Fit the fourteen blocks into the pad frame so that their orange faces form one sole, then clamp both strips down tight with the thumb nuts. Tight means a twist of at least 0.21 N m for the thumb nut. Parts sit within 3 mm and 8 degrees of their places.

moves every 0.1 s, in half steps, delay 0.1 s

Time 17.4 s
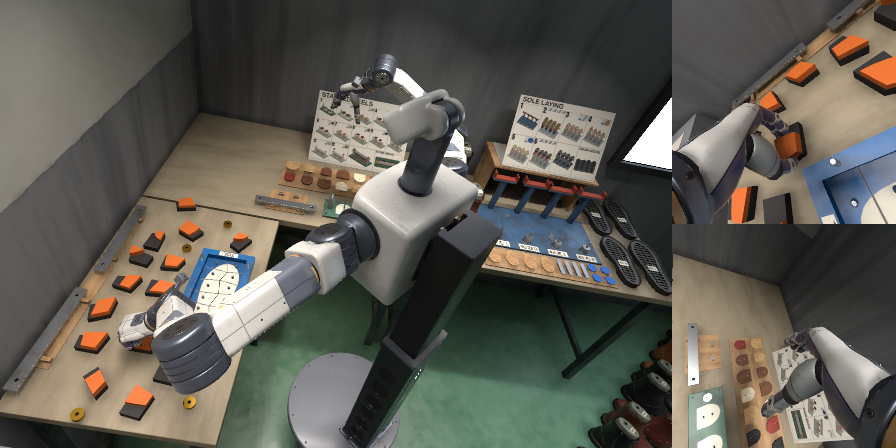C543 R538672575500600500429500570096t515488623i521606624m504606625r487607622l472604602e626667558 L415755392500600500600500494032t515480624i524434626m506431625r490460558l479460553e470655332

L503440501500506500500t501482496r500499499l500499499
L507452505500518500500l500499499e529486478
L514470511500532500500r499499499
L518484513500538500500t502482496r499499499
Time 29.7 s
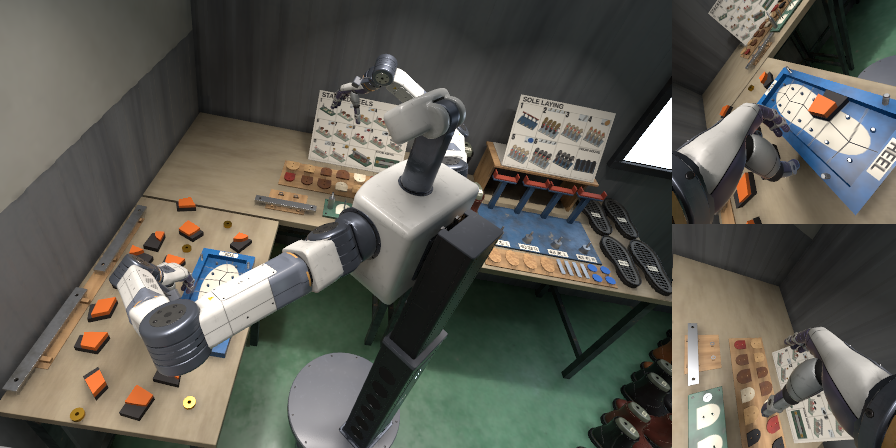C543 R538672575500600500429500570096t515488623i521606624m504606625r487607622l472604602e627667558 L430745421499600501457501410046t515484624i524423625m506423625r490459566l478461559e460661341

L468500498500460500500
L467500497500460500500
L466498495501460502500
L469498496501464502500
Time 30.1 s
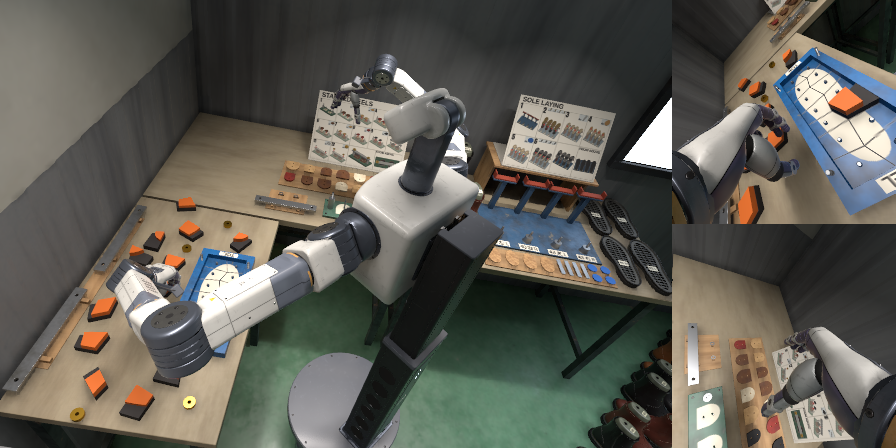C543 R538672575500600500429500570096t515488623i521606624m504606625r487607622l472604602e627667558 L422745420499600501489501401046t515484624i524423625m506423625r490459566l478461559e462659339

L483500497500476500500
L493500499
hold
hold
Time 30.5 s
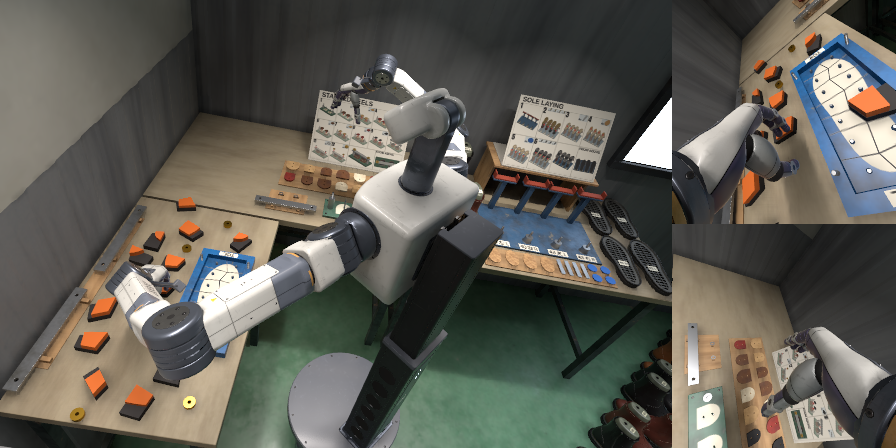C543 R538672575500600500429500570096t515488623i521606624m504606625r487607622l472604602e627667558 L419745420499600501503501400046t515484624i524423625m506423625r490459566l478461559e462659339

L486500498500484500500
L474500497500468500500
L467500497500460500500
L467500497500460500500
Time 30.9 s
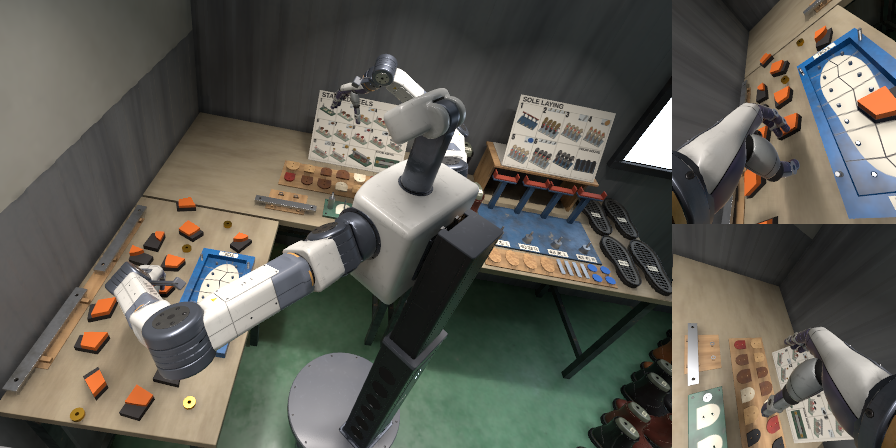C543 R538672575500600500429500570096t515488623i521606624m504606625r487607622l472604602e627667558 L415745419499600501517501402046t515484624i524423625m506423625r490459566l478461559e462659339

L467502497500460500500
L467502497500460500500
L467502497500460500500
L467500497500460500500
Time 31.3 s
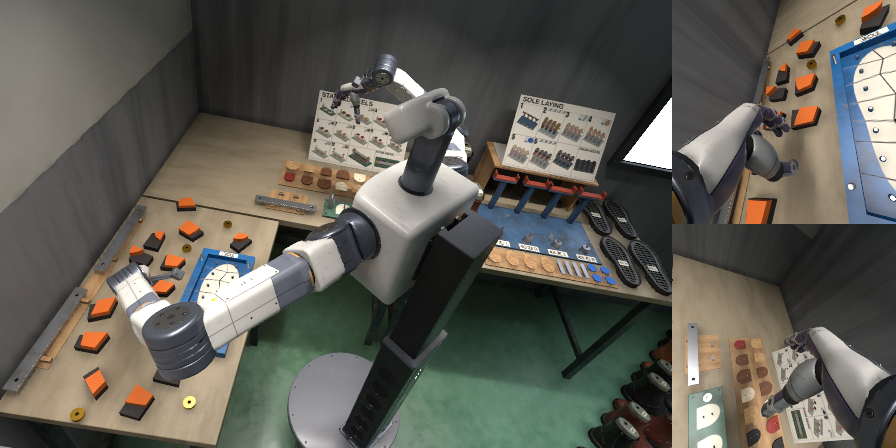C543 R538672575500600500429500570096t515488623i521606624m504606625r487607622l472604602e627667558 L409745419499600501541501409046t515484624i524423625m506423625r490459566l478461559e462659339

L467500497500460500500
L465500498500458500500
L465500498500458500500
L465498498498458501500
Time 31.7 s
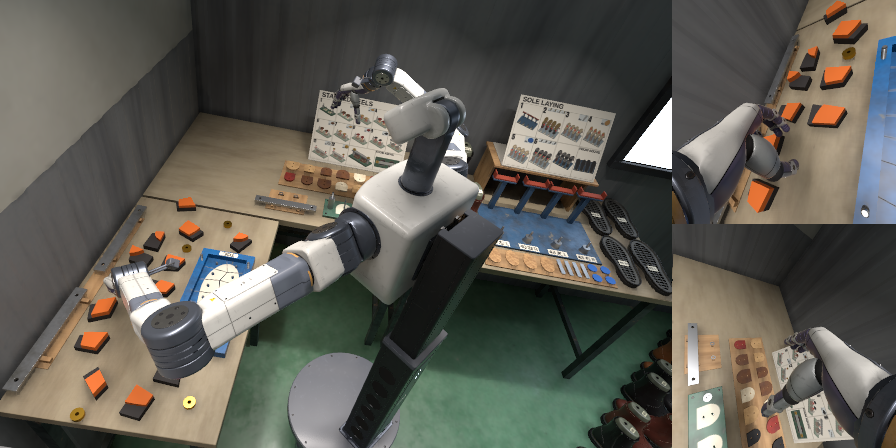C543 R538672575500600500429500570096t515488623i521606624m504606625r487607622l472604602e627667558 L401746418500600501568501427046t515484624i524423625m506423625r490459566l478461559e461660340

L467498497498460501500
L467500497501460502500
L469500496501460502500
L470500497500460500500
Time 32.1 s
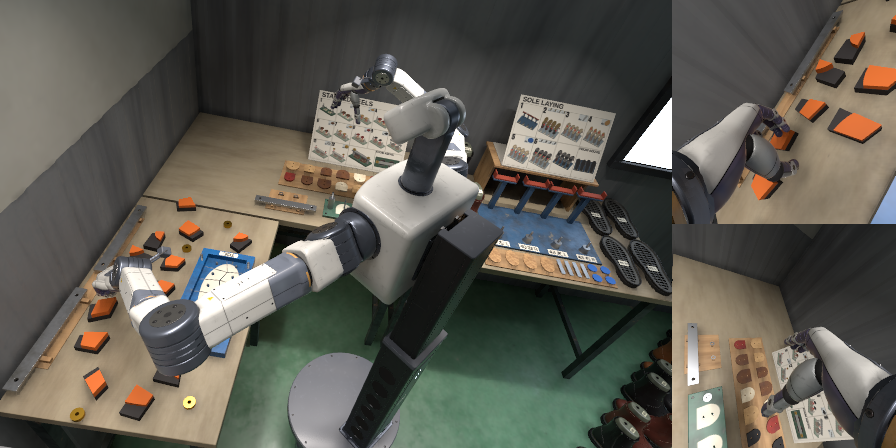C543 R538672575500600500429500570096t515488623i521606624m504606625r487607622l472604602e627667558 L394745417499600500586501449046t515484624i524423625m506423625r490459566l478461559e459663343

L468500498500460500500e484512522
L465502498500458500500
L465502498500460500500
L467504497500460500500
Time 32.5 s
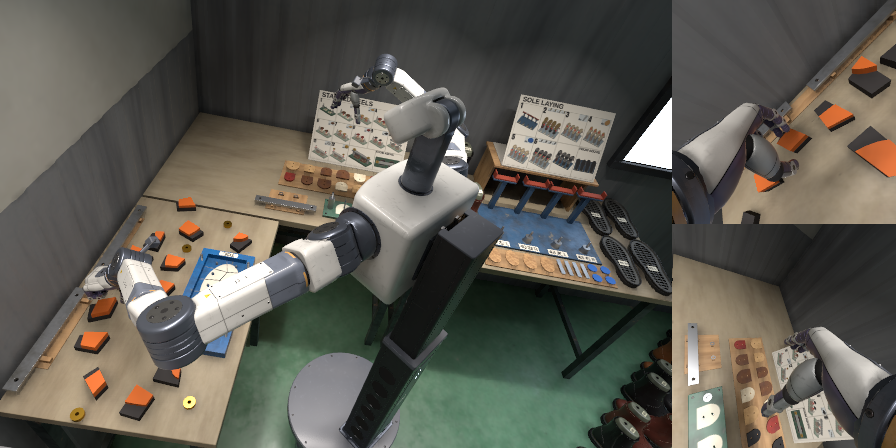C543 R538672575500600500429500570096t515488623i521606624m504606625r487607622l472604602e627666558 L388745416499600500596501473046t515484624i524423625m506423625r490459566l478461559e457665346

L468504498500464500500
L473508500500468500500
L482518500500478500500
L488526499500486500500
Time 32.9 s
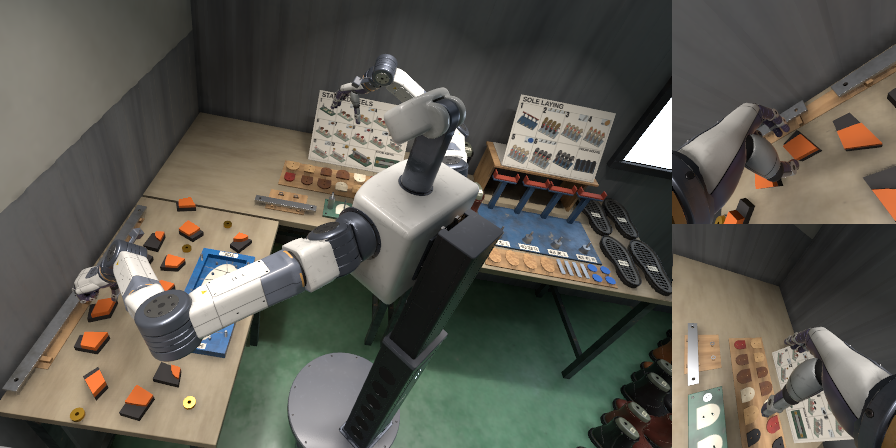C543 R538672575500600500429500570096t515488623i521606624m504606625r487607622l472604602e627666558 L381747416500600500600500501046t515484624i524423625m506423625r490459566l478461559e453670353

L495526498
L499518498
L502510499
hold
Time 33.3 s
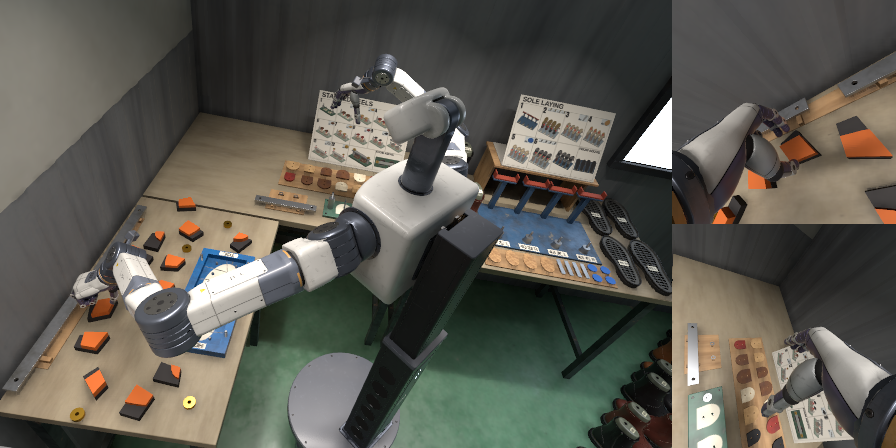C543 R538672575500600500429500570096t515488623i521606624m504606625r487607622l472604602e627666558 L380751415500600501600500505046t515484624i524423625m506423625r490459566l478461559e452672355

hold
hold
Lt500503500i500496500m500496500
L499502498
L499504498
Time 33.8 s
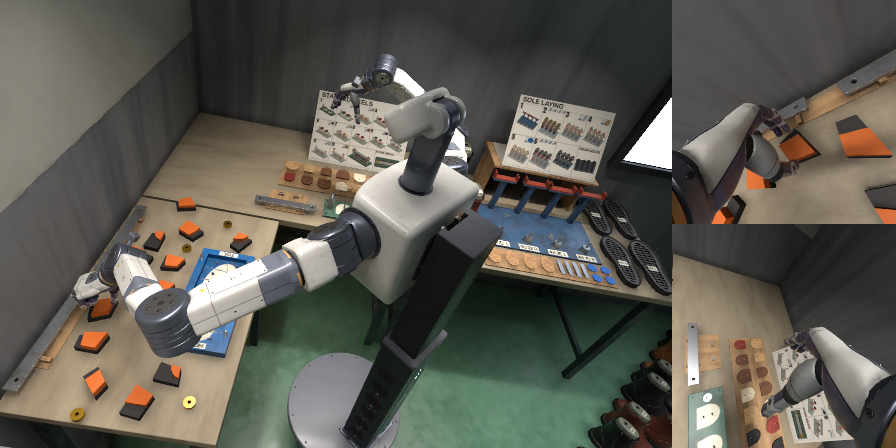C543 R538672575500600500429500570096t515488623i521606624m504606625r487607622l472604602e627666558 L381752415500600500600500505051t515486624i524420625m506420625r490459566l478461559e452672355

L500508500
L501510502
L500510500
L500510500
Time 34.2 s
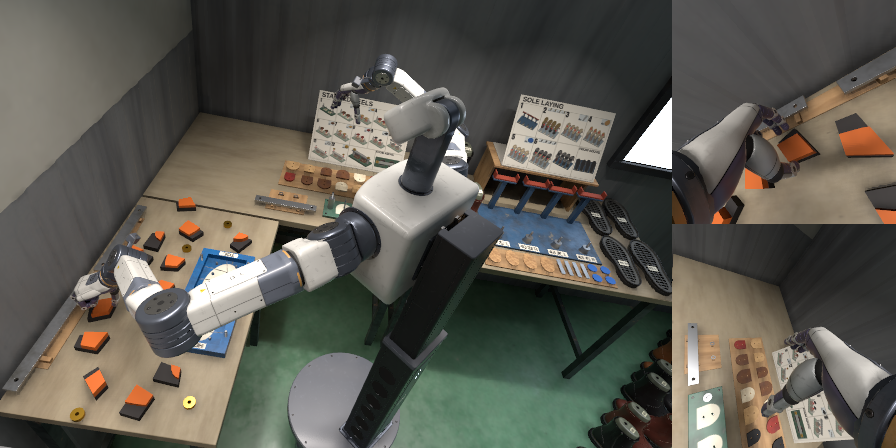C543 R538672575500600500429500570096t515488623i521606624m504606625r487607622l472604602e627666558 L381753415500600500600500505053t515487624i524419625m506419625r490459566l478461559e452673355

L502512499
L502512499
L502512499e496498504
L500512500
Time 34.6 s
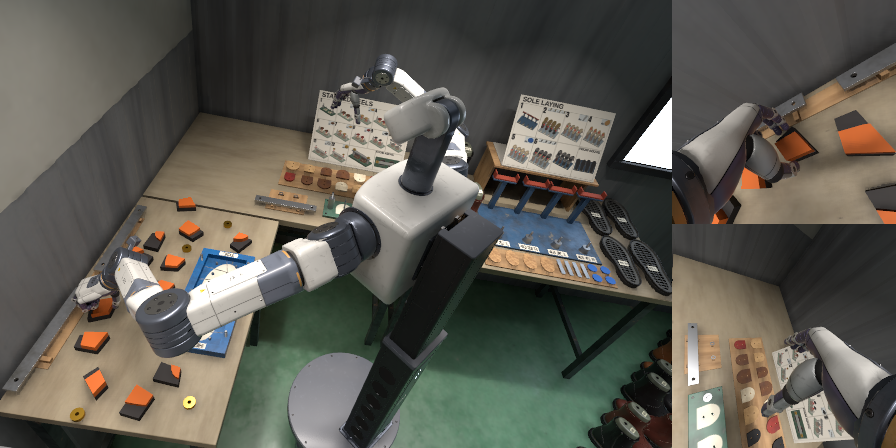C543 R538672575500600500429500570096t515488623i521606624m504606625r487607622l472604602e627667558 L381756415500600500600500504053t515487624i524419625m506419625r490459566l478461559e452673356

L500508500
L500508500
R500500500 L501508502
hold
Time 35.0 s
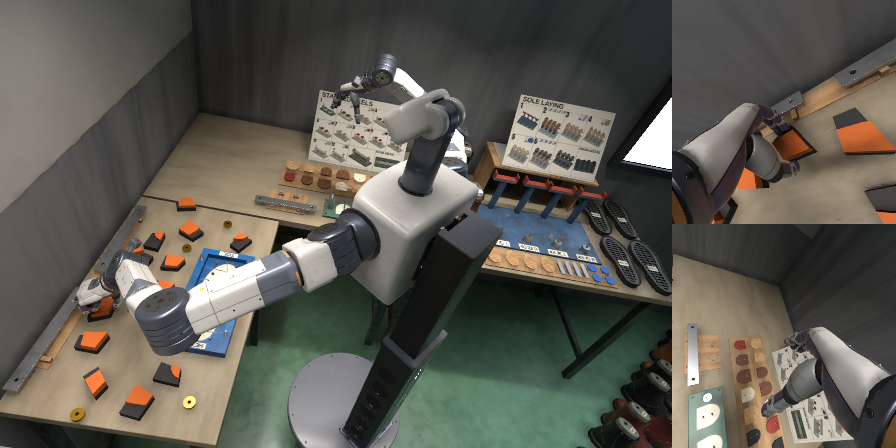C543 R538672575500600500429500570096t515488623i521606624m504606625r487607622l472604602e627667558 L381758415500600500600500505053t515487624i524419625m506419625r490459566l478461559e452673356

hold
hold
Lt500494500i500505500m500505500
hold
Li500505500m500505500
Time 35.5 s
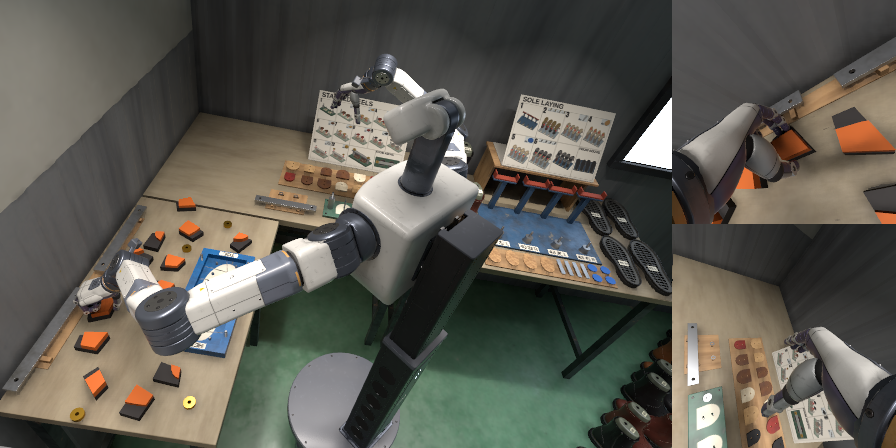C543 R538672575500600500429500570096t515488623i521606624m504606625r487607622l472604602e626667558 L381758415500600500600500505045t515483624i524423625m506423625r490459566l478461559e452674356

Lt500496500i500505500m500505500
Li500505500m500505500
Lt500497500i500505500m500505500
Lt500501500i500505500m500499500
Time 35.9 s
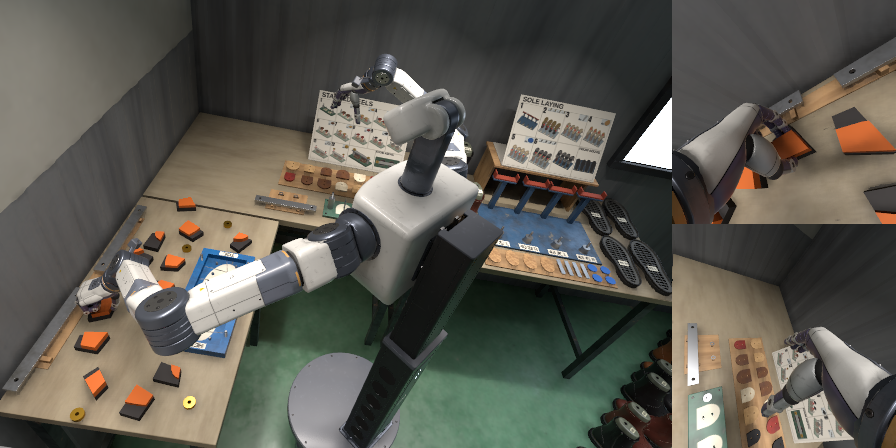C543 R538672575500600500429500570096t515488623i521606624m504606625r487607622l472604602e626667558 L381758415500600500600500505038t515480624i524427625m506427625r490459566l478461559e452674356

Lt500496500i499501500m500501500r500500499
Lt501489498i499503499m500504498r500500497l501500498
Lt502482496i499506498m500508497
Li499507498r500500497l501500497
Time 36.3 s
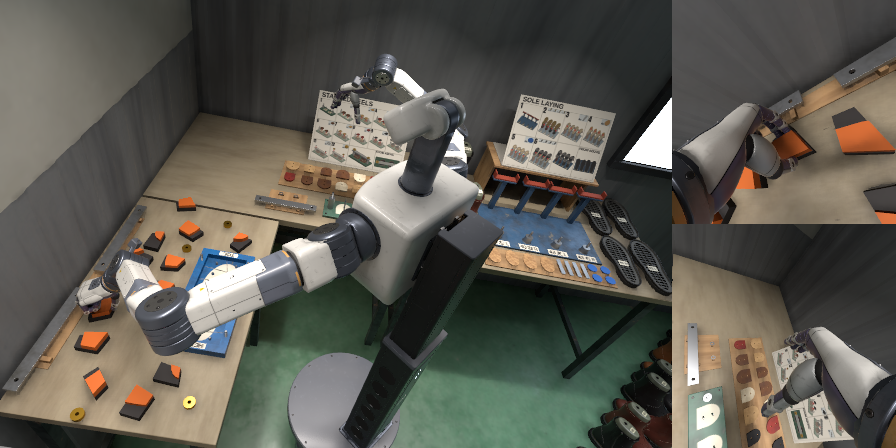C543 R538672575500600500429500570096t515488623i521606624m504606625r487607622l472604602e626667558 L381758415500600500600500505035t515478624i524428625m507428625r490459564l479461558e452674356

Lt501483496i499509498m499509498r500500497
Lr500500497l501500498
Lr500500497l500500498
Ll500500498
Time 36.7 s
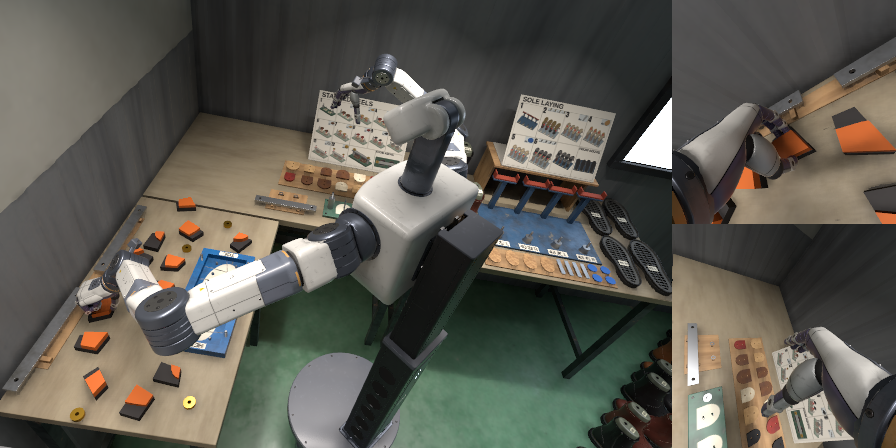C543 R538672575500600500429500570096t515488623i521606624m504606625r487607622l472604602e626667558 L381758415500600500600500505034t515478624i523429625m506428625r490460561l479461555e452674356

Lr500499497l500500498
L500496500
L500490500r500499498l500499498
L500480500
L500468500
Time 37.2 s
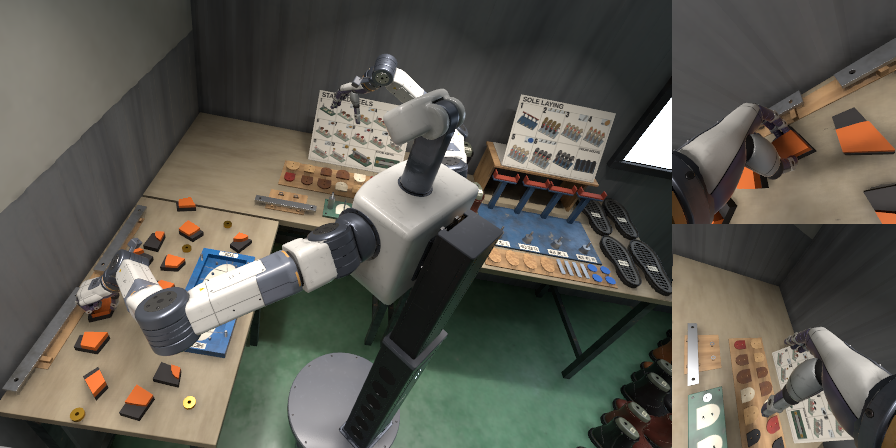C543 R538672575500600500429500570096t515488623i521606624m504606625r487607622l472604602e626667558 L381757415500600500600500504034t515478624i523429625m506428625r490459558l479460553e452673356

L500454500r500499499l500499499
L502440499
L507440501500508500500
L518452504500522500500
